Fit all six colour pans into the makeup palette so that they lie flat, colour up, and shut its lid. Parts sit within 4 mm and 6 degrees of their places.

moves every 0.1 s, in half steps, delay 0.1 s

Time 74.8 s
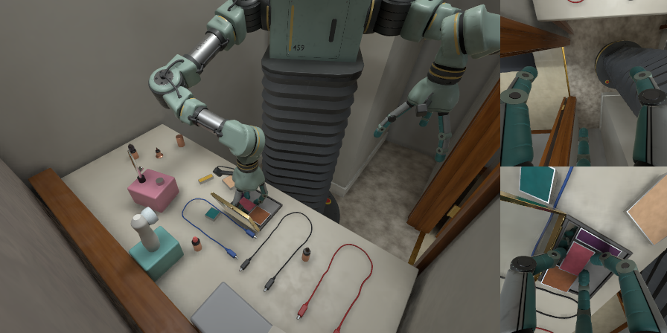C544 R494657376500600500563500577035t500462647i517510647m483510647e440580417 L598599377500600500402500522142t500582647i571459647m429459647e665553393

hold
Rt500496500i502501500m498501500
hold
Rt500496500
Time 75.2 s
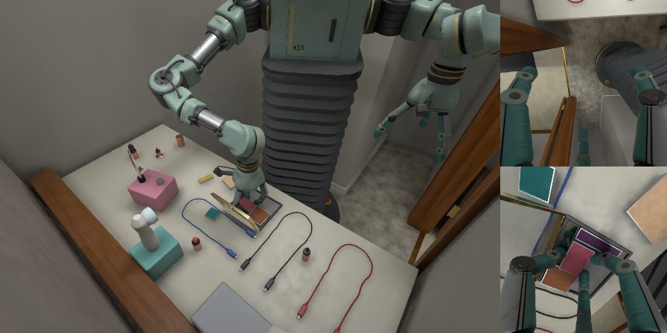C544 R494657376500600500563500577037t500461647i517511647m483511647e440580417 L598599377500600500402500522142t500582647i571459647m429459647e665553393

hold
Ri501500500m499500500
Rt500501500
Rt500501500
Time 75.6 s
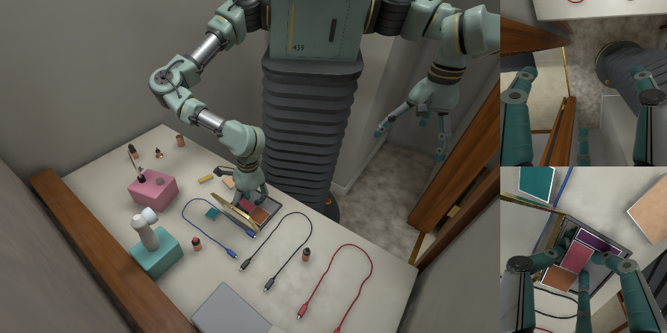C544 R494657376500600500563500577041t500458647i519511647m481511647e440580417 L598599377500600500402500522142t500582647i571459647m429459647e665553393

hold
hold
R499494503
R499486503
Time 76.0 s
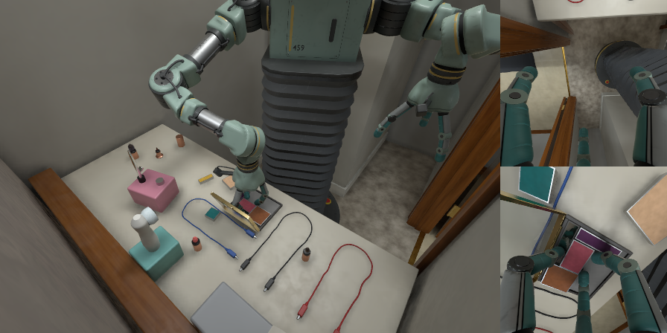C544 R494657376500600500563500577041t500459647i519511647m481511647e440580417 L598599377500600500402500522142t500582647i571459647m429459647e665553393

R499470504
R499456509
R495450517500494500500
R490452525500484500500
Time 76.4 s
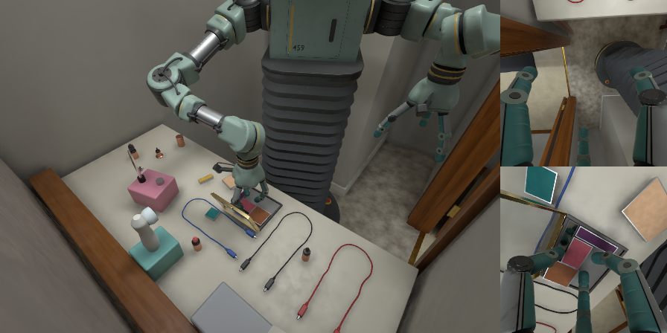C544 R494653376500600500563500578041t500459647i519511647m481511647e439579417 L598599377500600500402500522142t500582647i571459647m429459647e665553393

R474464535500472500500
R460474542500462500500
R441484550502456499500
R434488555502454499500
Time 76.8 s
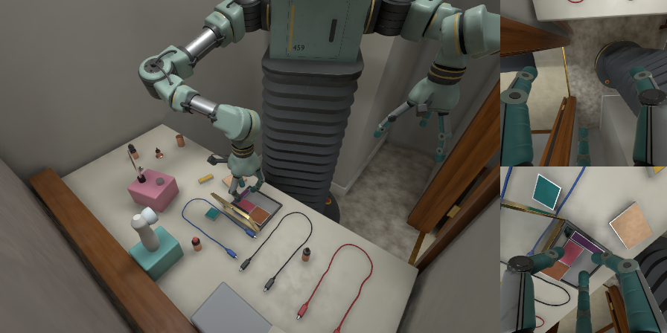C544 R490648381499600500551501586041t500459647i519511647m481511647e434574419 L599599377500600500402500522142t500582647i571459647m429459647e665553393

R431492556502454499500
R433494555500454500500
R437496550500454500500
R442498546500452500500
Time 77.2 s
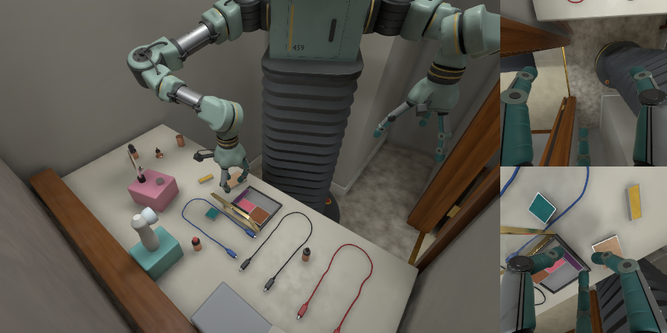C544 R479646390500600500528500596041t500459647i519511647m481511647e425569428 L598599377500600500402500522142t500582647i571459647m429459647e665553393

R447500542500452500500
R449502541500452500500
R450500539500454500500
R451500536500454500500
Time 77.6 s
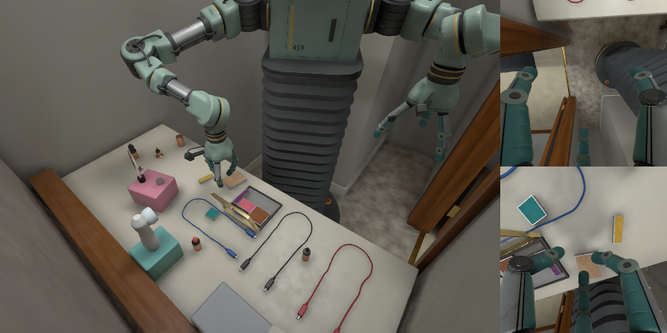C544 R470647396500600500502500600041t500459647i519511647m481511647e419566436 L598599377500600500402500522142t500582647i571459647m429459647e665553393

R452502532500454500500
R455504529500452500500
R455506529500452500500
R457506528500454500500
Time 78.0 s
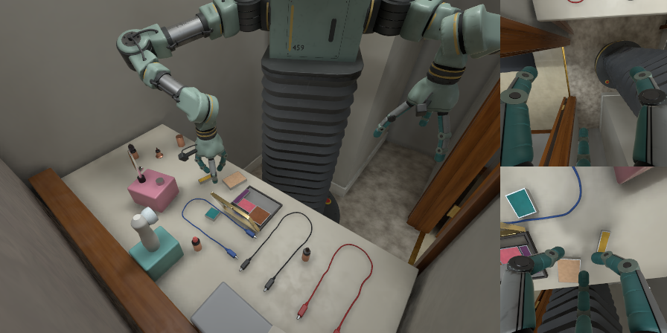C544 R463648401500600500476500597041t500459647i519511647m481511647e414563444 L598599377500600500402500522142t500582647i571459647m429459647e665553393

R457512528500456500500
R461518527500458500500
R467524522500464500500
R476524517500472500500
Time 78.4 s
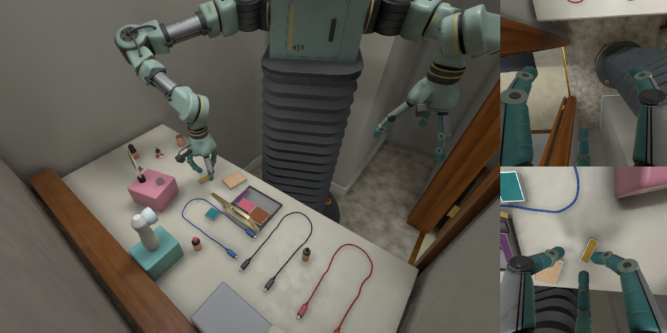C544 R456650405500600500453500588041t500459647i519511647m481511647e411561450 L598599377500600500402500522142t500582647i571459647m429459647e665553393

R487516511
R494508506
hold
hold
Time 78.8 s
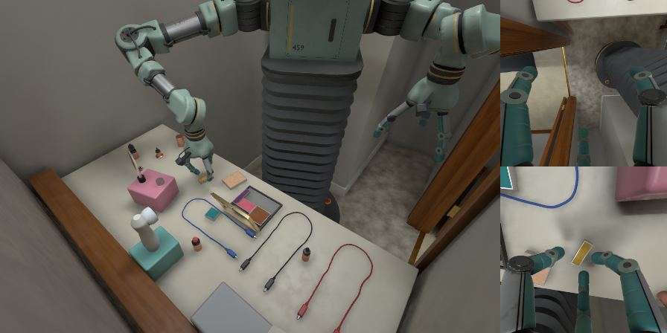C544 R454653406500600500445500583041t500459647i519511647m481511647e410562452 L598599377500600500402500522142t500582647i571459647m429459647e665553393

hold
hold
hold
hold
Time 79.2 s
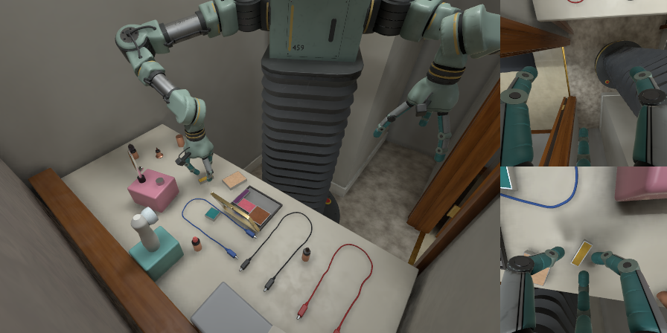C544 R454653406500600500445500584041t500459647i519511647m481511647e410562452 L598599377500600500402500522142t500582647i571459647m429459647e665553393

R502498499
hold
hold
hold
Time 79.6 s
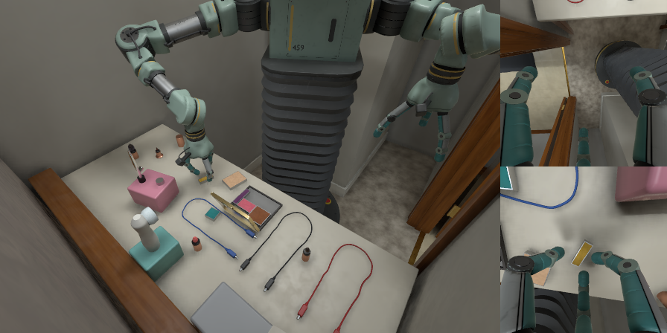C544 R454653406500600500445500584041t500459647i519511647m481511647e410562452 L598599377500600500402500522142t500582647i571459647m429459647e665553393

hold
Rt500506500i501500499
hold
Rt500506500
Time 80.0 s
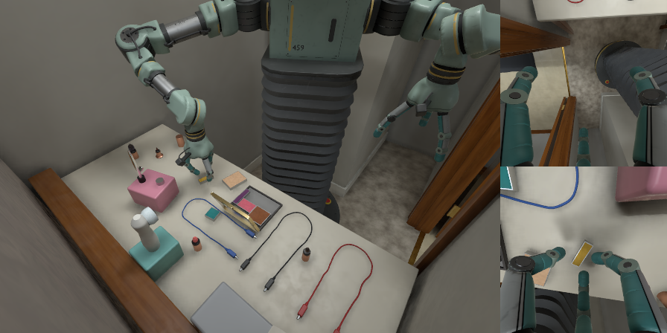C544 R454653406500600500445500584039t500462647i519511647m481511647e410562452 L598599377500600500402500522142t500582647i571459647m429459647e665553393

Rt500506500
Rt500506500
Rt500505500
hold
